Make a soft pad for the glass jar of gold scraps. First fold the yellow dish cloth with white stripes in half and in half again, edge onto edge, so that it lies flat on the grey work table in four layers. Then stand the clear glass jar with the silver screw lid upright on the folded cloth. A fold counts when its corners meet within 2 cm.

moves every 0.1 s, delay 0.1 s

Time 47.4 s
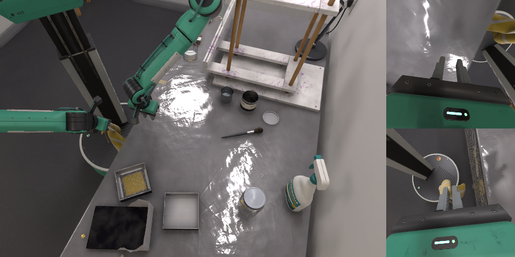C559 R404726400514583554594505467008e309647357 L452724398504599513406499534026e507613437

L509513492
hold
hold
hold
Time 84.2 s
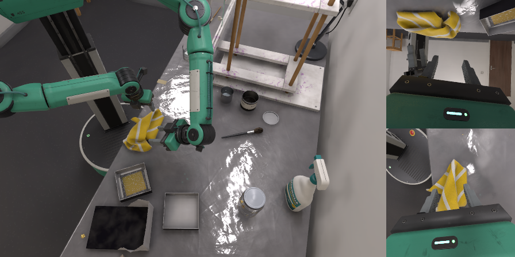C559 R447716408509598519595497469058e357639364 L461700366422555530458489410055e498620428

R499522503502515504500
R500528503501507502500
R499531502
R499528501
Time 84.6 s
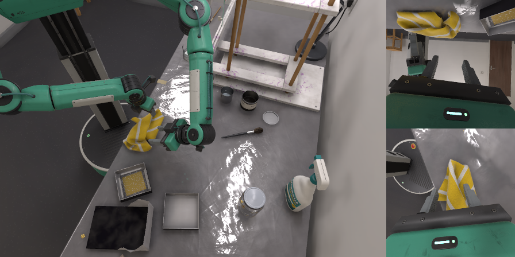C559 R447727409507598520589503455058e359644370 L461700366422555530458489410055e498620428

R499524501
R499518500499500499471
R498510500
hold
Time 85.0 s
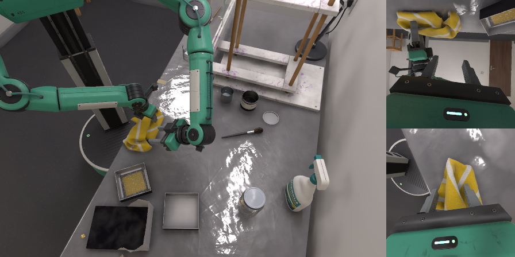C559 R447735409507598520589503455039e359647373 L461700366422555530458489410055e498620428

hold
R499498501500500500490
R499498501500500500490
R499499500500500500491
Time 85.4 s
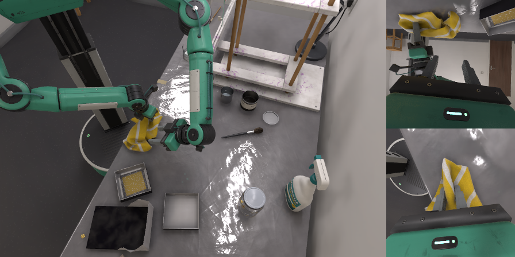C559 R447735409507598519589502455019e359647373 L461700365422555530458489410055e498620428

R499499500500500500491
R499499501500500500493
R499499501500500500495
hold
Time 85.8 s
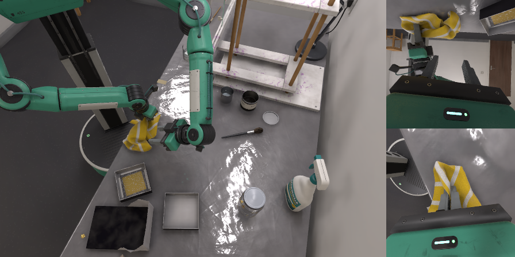C559 R447735409507598520589503455003e360647373 L461700366422555530458489410055e498620428

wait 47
R499498500
R499492500
R500485500
R501480500
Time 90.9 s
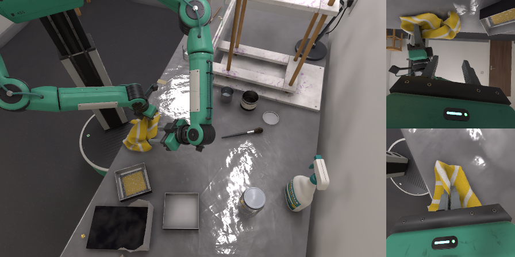C559 R448732409507598519589503455003e359646372 L461700366422555530458489410055e498620428

R500479500
R500479500e499495494
R501480500
R500487501
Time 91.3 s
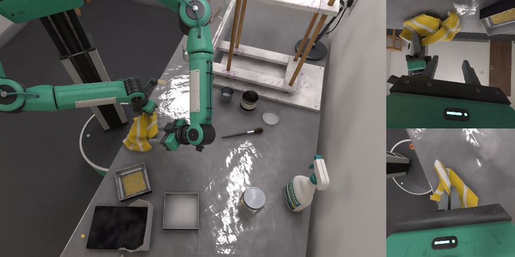C559 R448724409507598519589503455003e359643369 L461700366422555530458489410055e498620428

hold
hold
hold
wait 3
R499489498 L500498500
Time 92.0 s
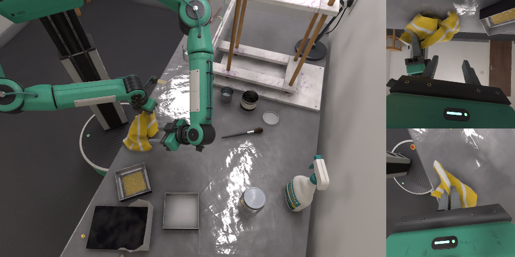C559 R448723409507598520589503455003e359643369 L461700366422555530458489410055e498620428

R499479495 L501497499501499500500
R500471492501500499500 L502496499
R500467492 L502497499502499500500
R500464491 L503497499502499500500
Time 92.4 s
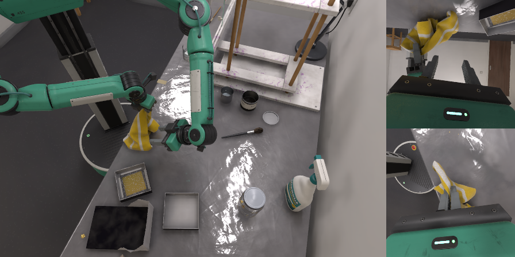C559 R449710405508598520589502455003e358638364 L463699365421554530459491409055e498620427

R500462491 L504496498502499500500
R500461490 L504496498501498500500
R499462490501499500500 L504496499501498500500
R499461490 L503497500502499500500
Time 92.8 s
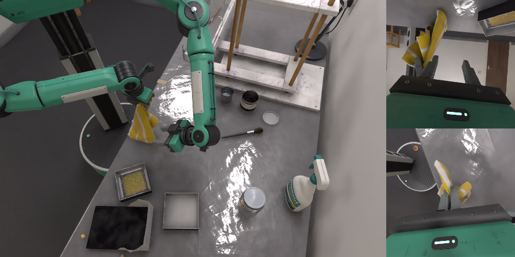C559 R449696401508598521589502455003e357631358 L465698364421553529461493408055e497620427

R498462490 L503496499502499500500
R498462490 L503496498502499500500
R499461490e499485491 L503496498502499500500
R499461490501499499500 L502497498501499500500
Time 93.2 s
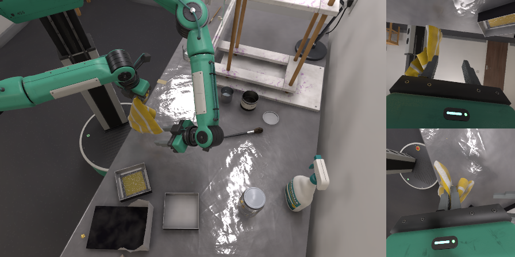C559 R449680397508597521590502456003e357623353 L467697363420552530462495407055e496620425

R498462489 L503497499501499500500
R498462489 L503497499502499500500
R498462490500499500500 L503497499502499500500
R498463490 L503496499501499500500
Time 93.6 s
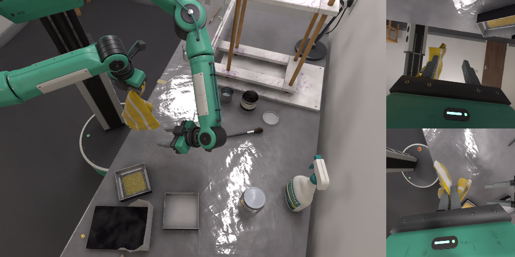C559 R449664392508597522590502457003e356616349 L469697362419551530464498407055e494621424

R498464490 L502496500501499500500
R498468492501499500500 L501497500501499500500
R497472493 L501497500501499500500
R497477493 L500497500501499500500
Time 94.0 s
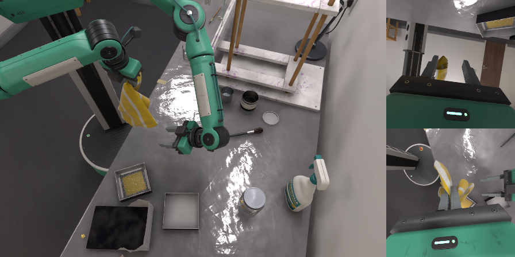C559 R449651387508597523591502458003e356609346 L470696361419550530465499406055e493621423

R498480495 L500497500
R498484496 L500498500
R498487497 L500498501
R498492498 L499498501501500500500
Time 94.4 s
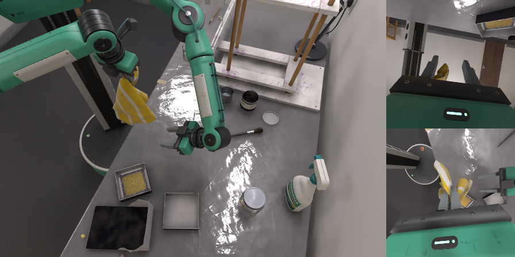C559 R449644385508597523591503458003e356605345 L471696360419550529466499406055e493621422

hold
R498499501
hold
hold
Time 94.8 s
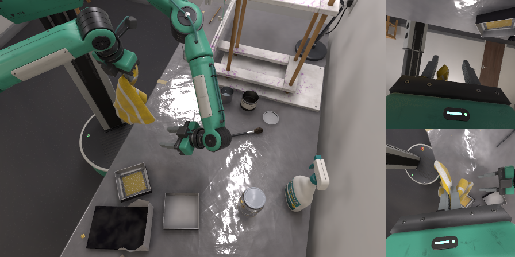C559 R449643385508597523591503458003e356604345 L471695360418550530466500406055e492621422

hold
L498498503
L497498503
hold
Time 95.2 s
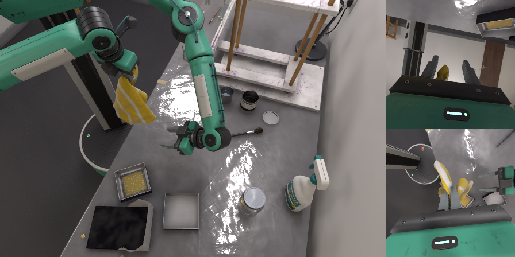C559 R449643385508597523591503458003e356604345 L471695361418550530466500406055e493621422

R498499501
hold
hold
hold
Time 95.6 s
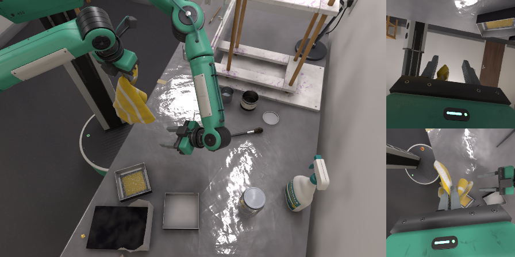C559 R449643385508597523591503458003e356604345 L471695361418550530466500406055e493621422

hold
L498498502
hold
hold
hold
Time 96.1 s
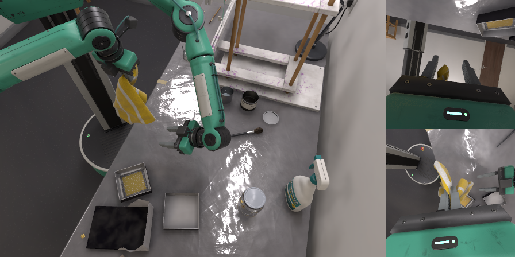C559 R449643385508597523591503458003e356604345 L471695361418550530466500406055e493621423

hold
hold
hold
hold
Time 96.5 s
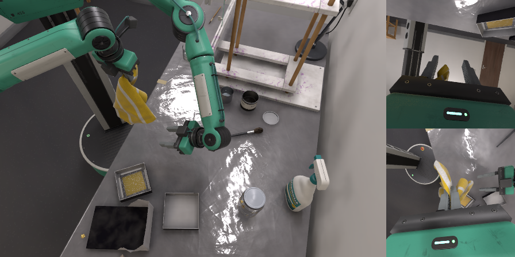C559 R449643385508597523591503458003e356604345 L471695361418550530466500406055e493621423

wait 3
R498499500500504501500 L499498502500500500481
R498499499500510502500 L499497503
R497499498500514503500 L500496503500500501500
R497499498500516503500 L500496504
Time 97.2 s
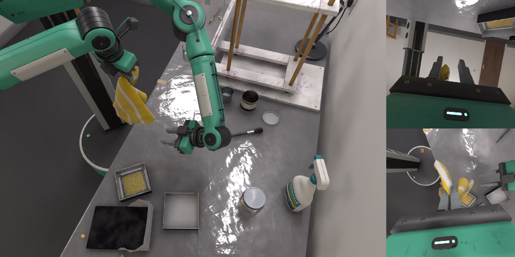C559 R449643384508597522583506445003e356604345 L472695361418549530466500406036e494621423

R497499498500519504500 L500496504501500502500
R497499497501522505500e502504502 L500495505
R497499496501524506500 L500495505501500502500
R497499496500526506500 L501495506501500502500
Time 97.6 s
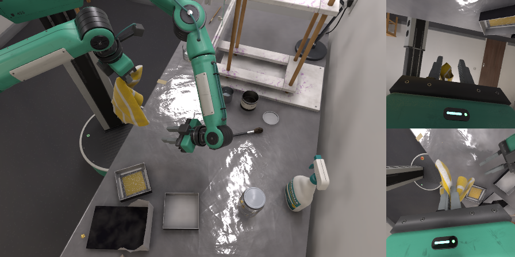C559 R448643383507598521564511424003e356605345 L472693363417546530466500406036e494621424

R497499497500527506500 L501495506501500502500
R497499497500526505500 L501494506500500502500
R497499496500526505500 L500494506500500502500
R497499496500526505500 L500494506501500502500
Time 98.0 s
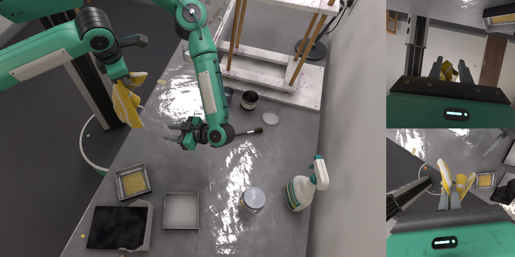C559 R448643381506598518528515405003e355605344 L473692365415544531466500406036e496621426

R497499496500526505500 L500494505501500502500
R497499496500526505500 L500494505501500502500
R497499496500527504500 L500494506501500502500
R497499496499527504500 L500494506501500502500
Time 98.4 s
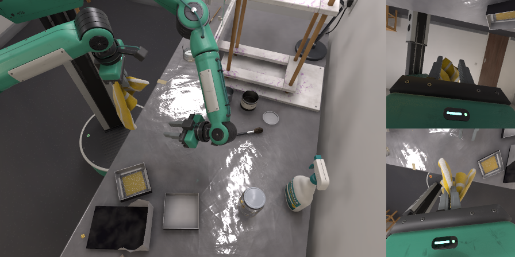C559 R447643379506599515484516403003e355605344 L474690367414540531466500406036e497621427

R497499497499526504500 L500493506501500502500
R497499497500526504500e502504502 L500493506501500503500
R497499497500526504500 L500494506
R497499496500527504500 L499494506501500502500
